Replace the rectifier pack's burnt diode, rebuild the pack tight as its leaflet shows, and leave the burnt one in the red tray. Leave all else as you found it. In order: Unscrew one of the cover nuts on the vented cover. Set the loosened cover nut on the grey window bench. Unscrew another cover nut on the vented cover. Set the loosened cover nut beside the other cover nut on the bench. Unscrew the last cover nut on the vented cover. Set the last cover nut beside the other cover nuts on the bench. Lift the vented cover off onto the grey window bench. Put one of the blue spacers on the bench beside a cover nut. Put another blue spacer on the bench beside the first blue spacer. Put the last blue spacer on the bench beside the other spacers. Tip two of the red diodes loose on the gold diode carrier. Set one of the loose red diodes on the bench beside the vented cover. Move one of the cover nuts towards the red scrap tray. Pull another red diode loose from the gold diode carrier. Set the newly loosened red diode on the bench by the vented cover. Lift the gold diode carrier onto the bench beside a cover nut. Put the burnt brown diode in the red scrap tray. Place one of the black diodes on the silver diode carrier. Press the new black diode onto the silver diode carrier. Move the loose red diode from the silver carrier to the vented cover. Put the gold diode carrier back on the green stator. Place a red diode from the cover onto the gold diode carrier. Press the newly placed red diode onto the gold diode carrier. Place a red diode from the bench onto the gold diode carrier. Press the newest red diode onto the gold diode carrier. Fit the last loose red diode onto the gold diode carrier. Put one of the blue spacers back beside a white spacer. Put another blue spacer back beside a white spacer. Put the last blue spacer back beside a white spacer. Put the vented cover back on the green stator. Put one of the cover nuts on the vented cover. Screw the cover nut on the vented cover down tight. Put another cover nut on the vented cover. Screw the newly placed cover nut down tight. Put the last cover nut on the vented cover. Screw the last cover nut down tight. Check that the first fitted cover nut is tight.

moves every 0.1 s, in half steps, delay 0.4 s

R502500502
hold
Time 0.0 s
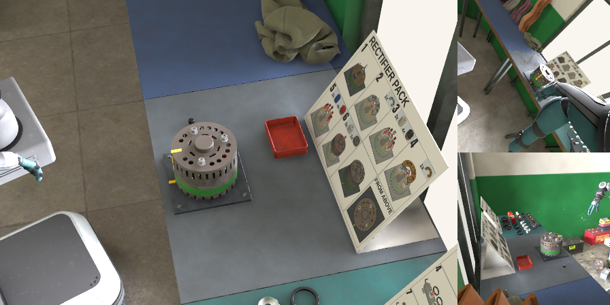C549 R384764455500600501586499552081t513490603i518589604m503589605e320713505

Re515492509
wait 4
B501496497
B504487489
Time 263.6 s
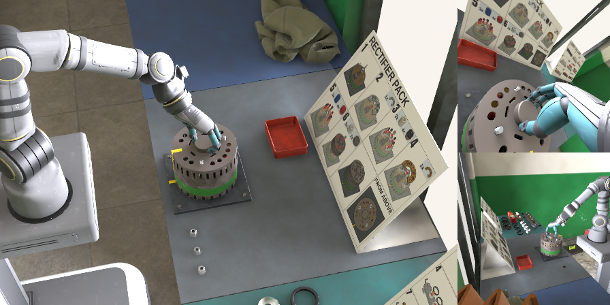C549 R477787498501600501583499444030t513516604i525558605m508559605e389705484

Rt503514497i499490498m501492497
R502500504t502510499i499492499m501494499
Rt502509499i499494499m501496499
R502498504t502509499
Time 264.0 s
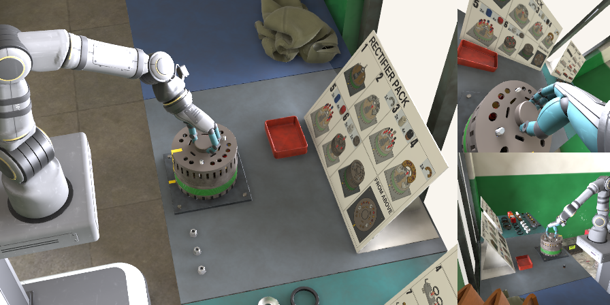C549 R478787499501600501583499445030t511516604i521559605m504557606e389705484

R502496504t502513498i498492498m501495498
Rt502517497i498490498m501493497
R502494504t502520495i498488497m501491496
Rt503522495i498487497
R502494504t503521495
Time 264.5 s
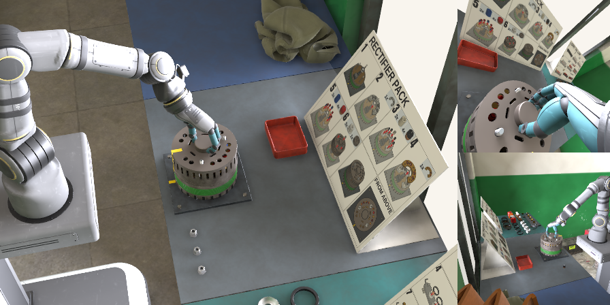C549 R478786499501600501583499445031t511514605i521559606m504557606e389705484

hold
hold
R502494504t502519496
R502492504
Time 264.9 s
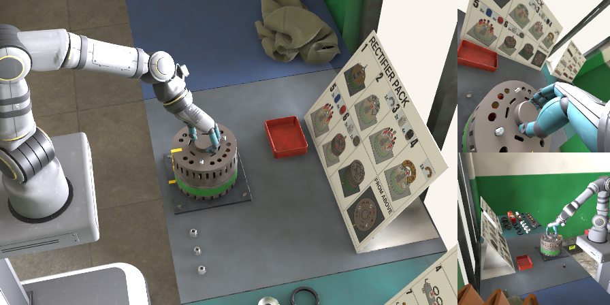C549 R477786499501600501583500445030t511515605i521559606m505557606e389705484

R502490504
R502488504
R502486504
R502484504
R504484504
R504484504
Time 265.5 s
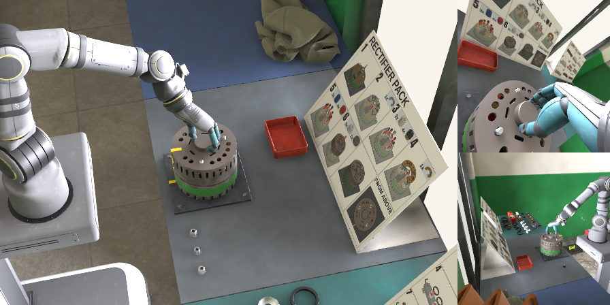C549 R477786499501600501583500445030t511515605i521559606m505557606e388704485

hold
R502492502t503518496i498488497
hold
Rt503517497i498489498m500492497
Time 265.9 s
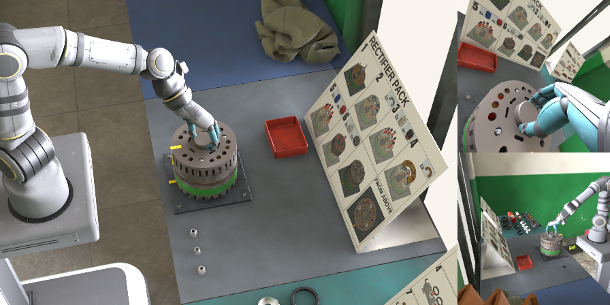C549 R477784499501600501583500445030t511515605i521559606m505557606e387704486

hold
R502496498
R502490498t503517497
R500482498t503515497i498491497m500493497
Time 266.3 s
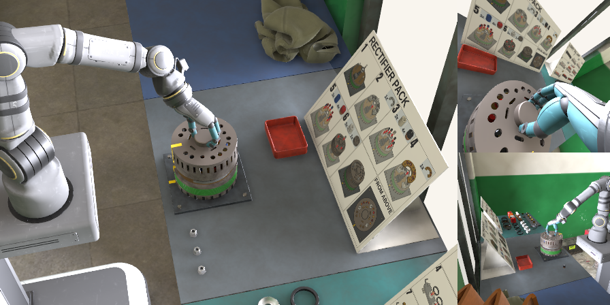C549 R478782500501600501584500445030t511515605i521558606m505557606e386704486

R500472498t503514498i498492498m500494497
R500464498t503513498
R502458498t503515497i498491498
R502458500t503520496i498489498m500492497
R500458500t503521495i498488497
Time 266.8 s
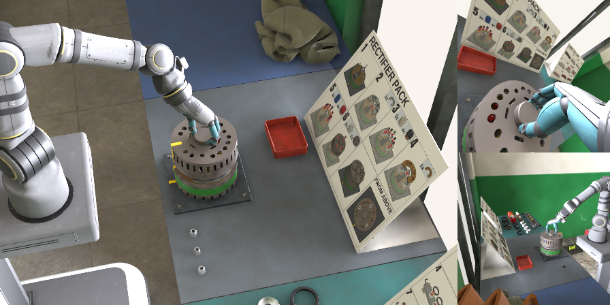C549 R478780499501600501584500445031t511514605i521558606m505557606e385704487

R500460500t503522495m500491496
R500460498t502520496
R502460498t502518496i498489497m500492496
R502466498m500492497
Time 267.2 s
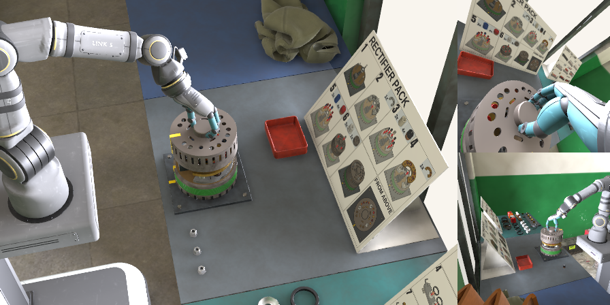C549 R478772499501600501584500445031t512514605i521558606m505557606e381705489

R502474500t502517497
R502484500t502518497
R502492500t502519496
hold
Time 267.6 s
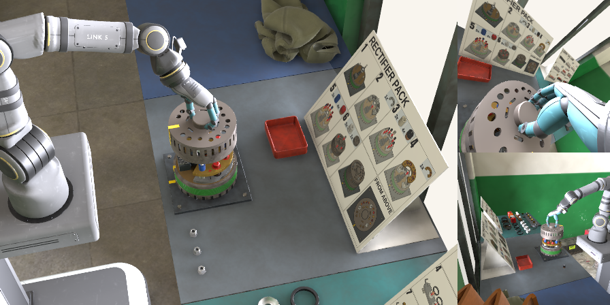C549 R478766499501600501584500445031t512514605i521558606m505557606e380705490

hold
hold
R513498487
R528498475
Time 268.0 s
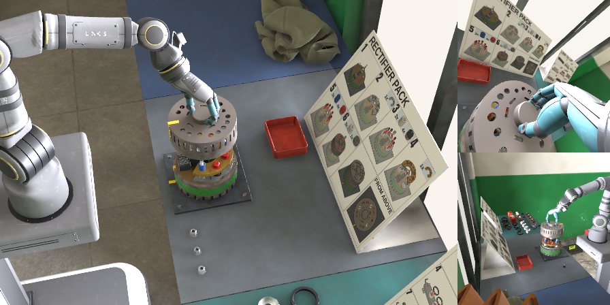C549 R478764499501600501584500445031t512514605i521558606m504557606e379705490

R548498459
R561500450
R569500443
R569502443
R571502443
R570502441e567520445
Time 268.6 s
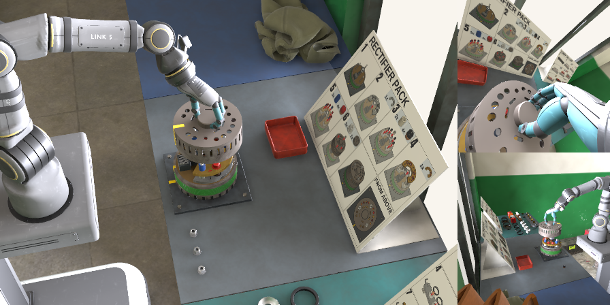C549 R483764494501600501584500445031t512514605i521558606m504557606e386704485

R573502442
R573502442
R573506444
R571510447
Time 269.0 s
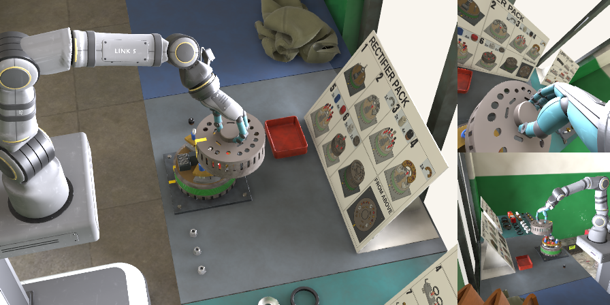C549 R495764485501600501584500445031t512514605i521558606m504557606e396705479

R569520449
R568530453
R564542455
R558550460
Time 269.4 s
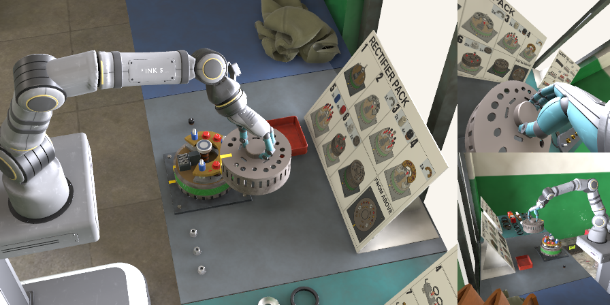C549 R510765473501600501584500445031t512514605i521558606m504557606e411713468

R549560467
R540570474
R523578486
R510584495
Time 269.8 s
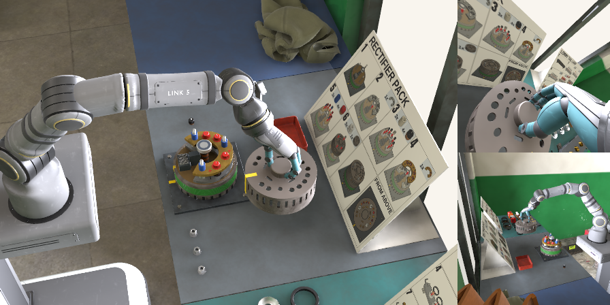C549 R521771465500600501584500445031t512514605i521558606m504557606e420719464

R500584500e515518490
R500578500
R500556500
R500534500
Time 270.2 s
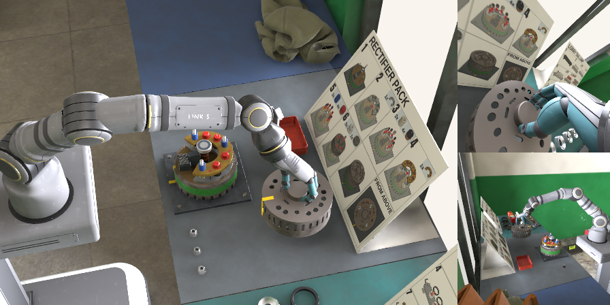C549 R528784460501600501584500445031t512514605i521558606m504557606e427726462

R498518500
R498512500
R500508500
R500506500
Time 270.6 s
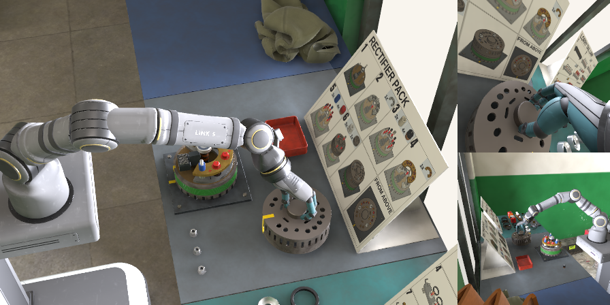C549 R529799460501600501584500445031t512514605i521558606m504557606e430730461

hold
hold
hold
R500500498
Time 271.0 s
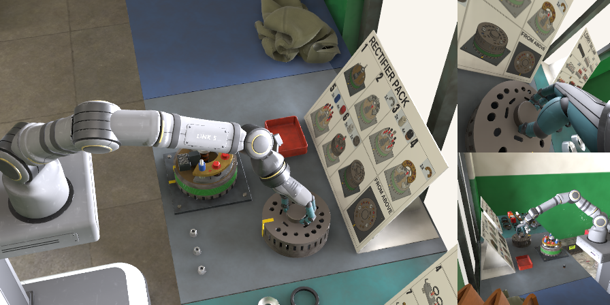C549 R529802460501600501584500445031t512514605i521558606m504557606e431730461

R500504498
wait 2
R500506498t501514497i499492498m500494497
Rt500505499i500497499m500498499
Rt500499500i500501500m500501500
Rt500499500i500502500m500502500
Rt500499500i500503500m500503500
Rt500498500i500503500m500503500
Rt500495500i500508500m500508500
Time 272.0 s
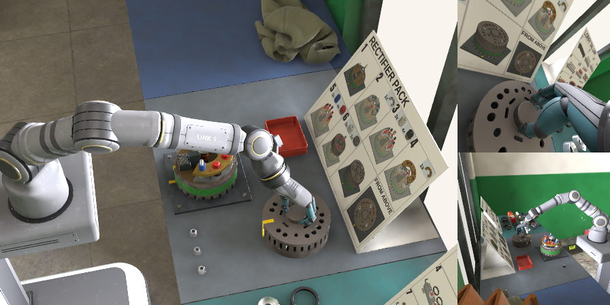C549 R529802460502600501584499445032t512513604i521558605m505556606e431730461

Rt501490500i499515500m500517500
Rt501486499i499519499m501522499
Rt501487499i498517499m501520499
R500504500t501497500i498511499m501514499
Rt500504500i500499500
Rt500509501i501494501m500501500
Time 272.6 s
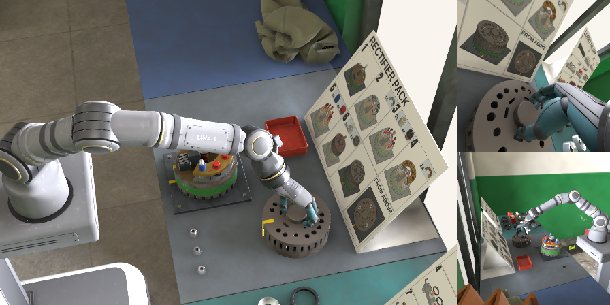C549 R529802460501600501584499445055t512503605i520572605m505571605e431730461

Rt501529498i500483501m500484500
Rt503547490i499475499m499472497
Rt505549483i498473496m499470494
Rt504533487i499478496m500481496
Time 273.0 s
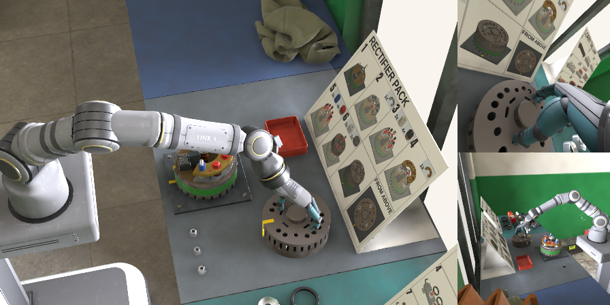C549 R528803460501600501584499445069t513500604i519580605m505583604e431730461

Rt503529489m500483497
Rt502521493i499482497m500487498
Rt501514496i499486498m500491499
Rt501507499i499491499m501496500
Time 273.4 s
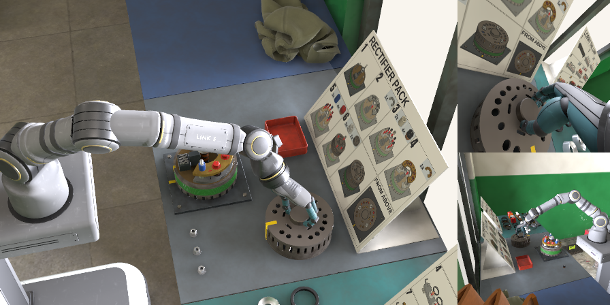C549 R528802460502600501584499445035t512520604i520569606m504566604e431730461

Rt501504499i499493499m501498500
Rt501503499i499494499m500499500
Rt500502500
Rt500501500i499496500m500499500
Rt501500500
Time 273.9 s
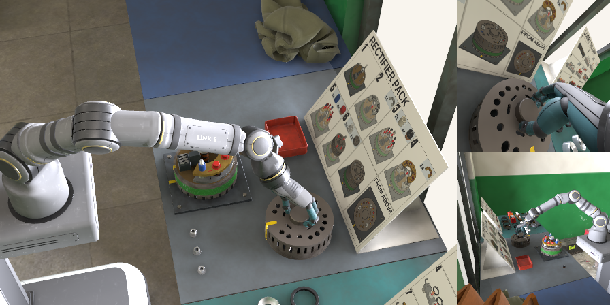C549 R529802460501600501584499445038t513516604i521568605m505565605e431730461

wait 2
Rm501500500
Rt500500501
R498502502
R498500500t501500500i500497500
Rt500500499i500499500
Ri500501500
Rt500499500i500502500m500501500
Rt500498500i500502500m500502500
Rt500497500i500503500m500503500
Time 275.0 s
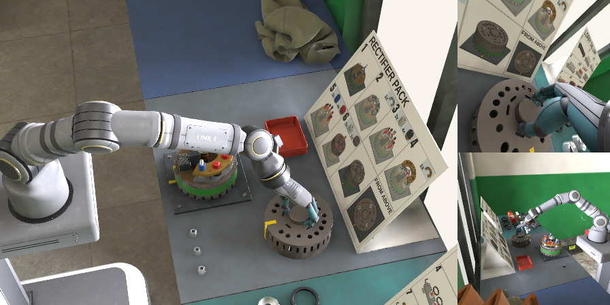C549 R529802460501600501584500445040t513514605i520567606m506566605e431730461

Rt500494500i500506500m499506500
Rt500489500i500512499m499513500
Rt500488501i499515499m499516500
Rt500491500i499508499m499514499
Ri499500500m500510499
Rm500503500
Ri500497501m500496501
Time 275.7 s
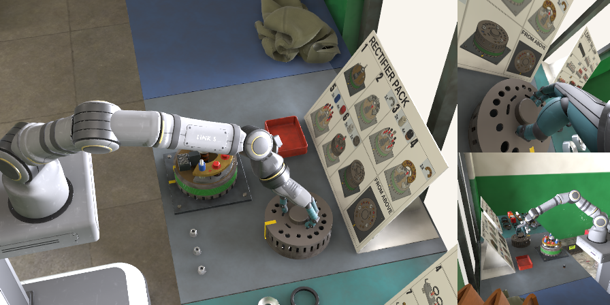C549 R528802460501600501584500445053t513508604i520575606m505572605e431730461

Rm500494501
Rm500494500
Rm501495500
hold
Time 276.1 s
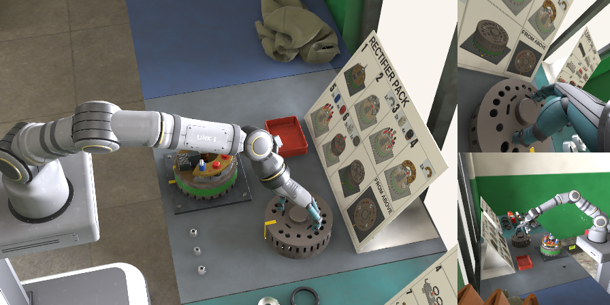C549 R528802460501600501584500445072t513499604i519581605m505587604e431730461

hold
R500494500
R500488500
R500478500
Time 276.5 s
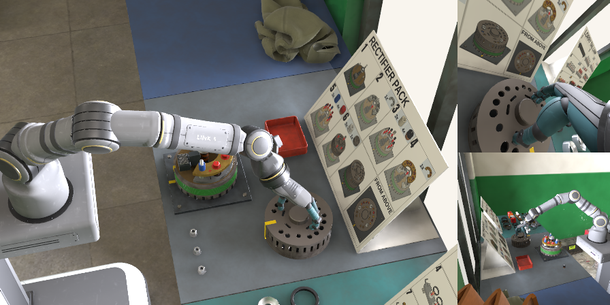C549 R528802460501600501584500445068t513499604i520580606m505580605e431730461

R498470500t500502500i500499499m500499500
R490452505500492500500t500505501i501500500m499498500
R481436512500484500500t500514501i500496501m499493500
R468426519500472500500t500505500i500496500m500495500
R456426525500462500500i500493499m500495500
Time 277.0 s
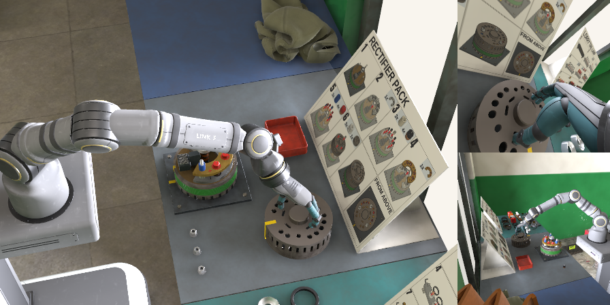C549 R528800460501600501584500445068t513499604i520580606m506579605e430730461

R450436527500458500500t500501499i500493499m500496500e437460478
R450450527500456502500t500511499i500498500m500493499
R452468527500456502500t500501500i500498500m500498500
R452482527500454502500t500503500i500495500m500497500
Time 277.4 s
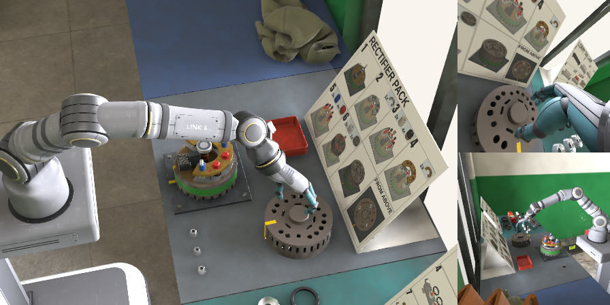C549 R525790462501600501588499453054t513508605i520576606m505574605e425724461

R450490525502456500500t500510499i500492500m500495500
R450492525502456500500t500501500i500498500m500498500
R450494525502456502500t500502500i500498500m500499500
R452496525500454502500t500508499i500494499m500494499
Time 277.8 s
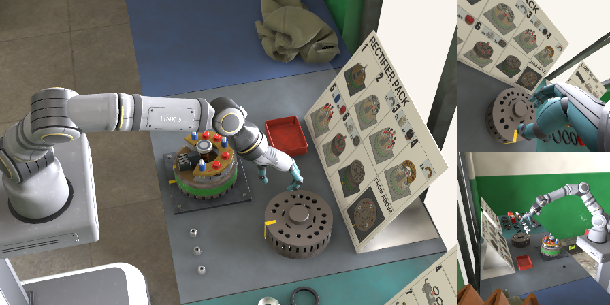C549 R516780467501600501598499479044t513513604i520571605m505568605e414717457

R452496525500454502500t500499500i500498500m500498500
R452496525502456500500t500504500i500498500m500498500
R450496523502456500500t500496501i500501501m500501501e472526445
R452498521502458500500
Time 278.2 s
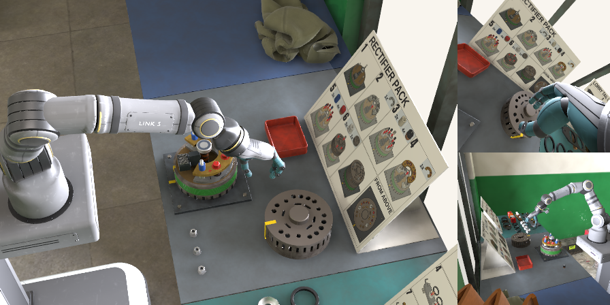C549 R506778473501600501599499511038t513515604i520566605m505565605e403715451

R459498516500464502500t500497500
R469500513500472502500
R483500508500482502500
hold
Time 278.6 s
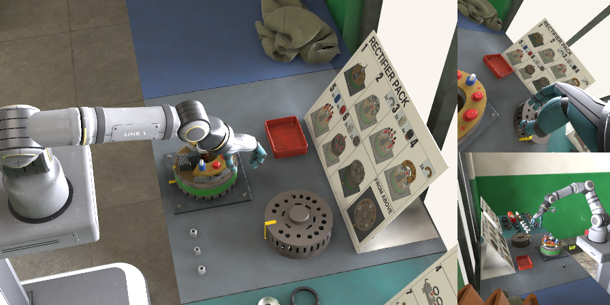C549 R498778477501600501594499535032t513518604i520563605m505563605e399717445

hold
hold
hold
hold
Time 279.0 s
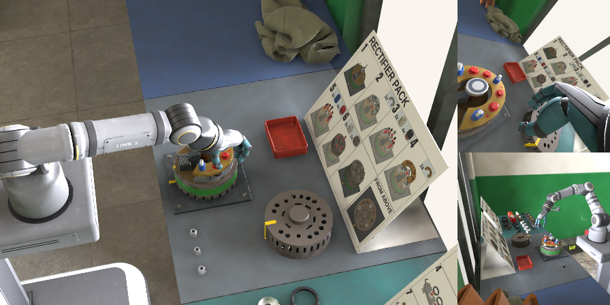C549 R492778480500600501585499552035t513516604i520563606m505563605e396721439

R502500502
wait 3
R494502505500492500500
R489502507500484500500t500501500i500498500
R479502510500472500500i500499500m500499500
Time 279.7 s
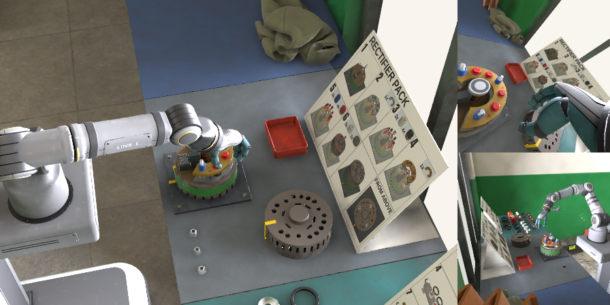C549 R492778480500600501585500553035t513515604i520563606m505563605e397722438

R473504515500464500500i500498500
R472504517502458500500t500501500m500499500
R472506517502456500500t500502500m500498500
R472506517500456500500t500505499i500497499m500498499
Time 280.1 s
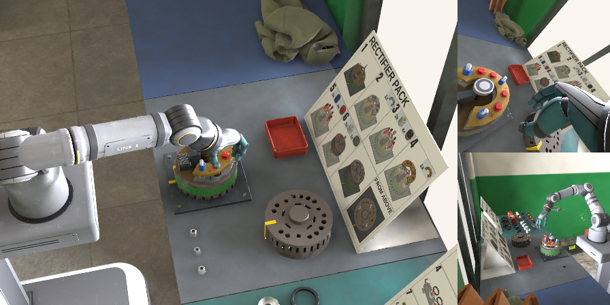C549 R490778481500600501581500558034t513516604i520562606m505563605e397723437

R470506517500458500500t500502500i500499500m500498500
R470504517500458500500m500499500
R470504517500458502500
R475504515500464502500
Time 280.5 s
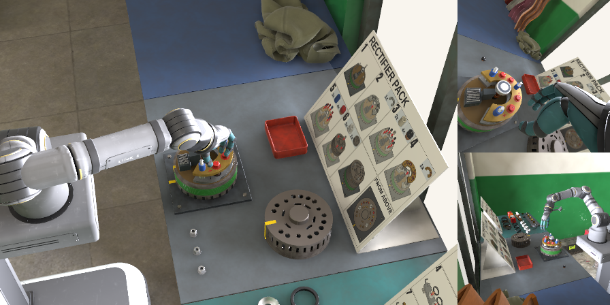C549 R485779484500600502563499578031t513517604i520561606m505561605e397729431

R481502512500472502500
R489502507500484500500
hold
hold
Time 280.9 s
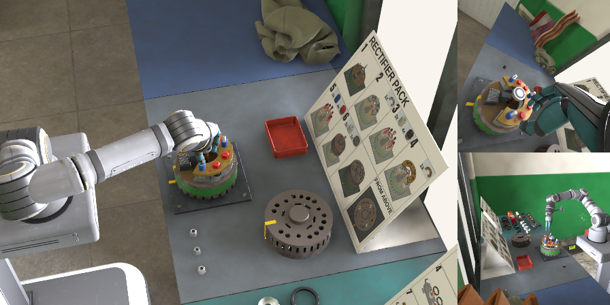C549 R479780487499600501540499592029t513519604i520560606m505560605e399735428

hold
R500500500500508500500i500499499
R500502500500516500500t500502500i500498499m500498500
R500502500500526500500t500506499i500495499m500497499
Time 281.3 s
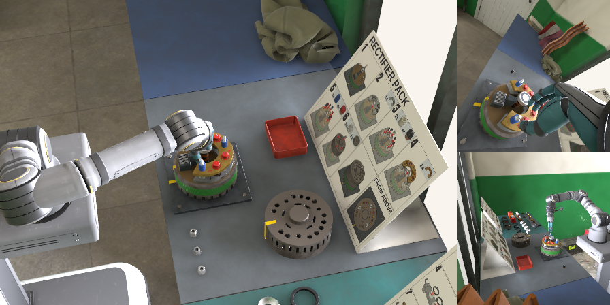C549 R477780489499600501531499595029t513519604i520560606m505560605e401737427

R500504500500532502500t500501500i500499500m500498500
R500506500500538500500t500506499i500498500m500497499
R500508500500538500500t501516496i499494499m500492498e467470513
R498512502500538500500t500501500i500499500m500499500
R498516502500536500500t501510497i499494499m500495499
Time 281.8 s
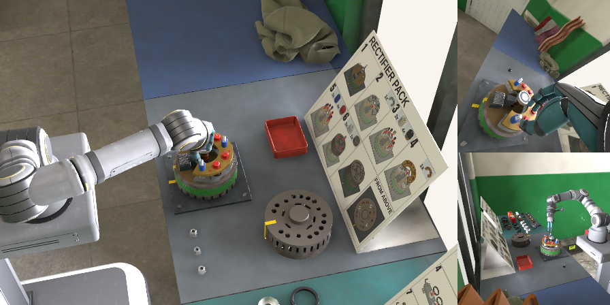C549 R477781488499600501542499591023t513522604i520557605m505558605e397734428

R498520500500524500500t499492502i501503501m500503502
R500520500500512500500
R502520500
R502520500t500496501
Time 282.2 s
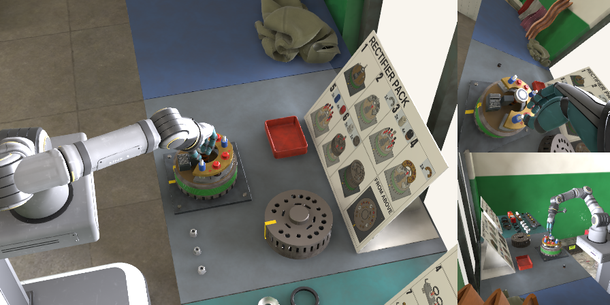C549 R477782488499600501560499580010t513531602i519553604m505553604e393729430

R502522500m500501500
R500520502
R500518502
R500512500
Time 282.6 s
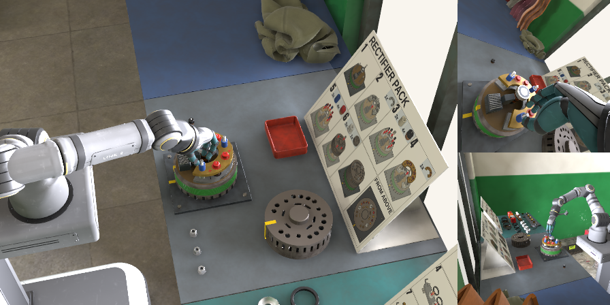C549 R476786488499600501569499573019t512524604i520556605m505555605e391726432

hold
R502502500
hold
hold
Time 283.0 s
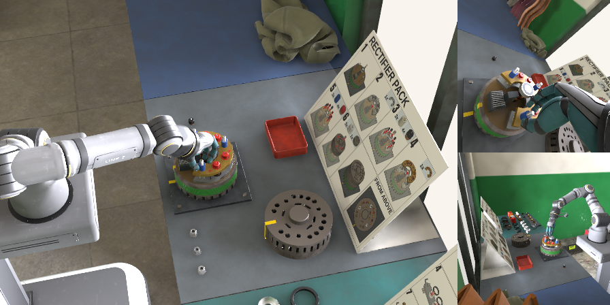C549 R476790489499600501569499573021t513523604i520556605m505556605e392726432

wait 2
R502500498t500503500i500497500m500497500
Rt500505500i500495500m500495500
Rt500505500i500495500m500495500
Rt500504500i500495500m500494500
Rt500504500i500496500
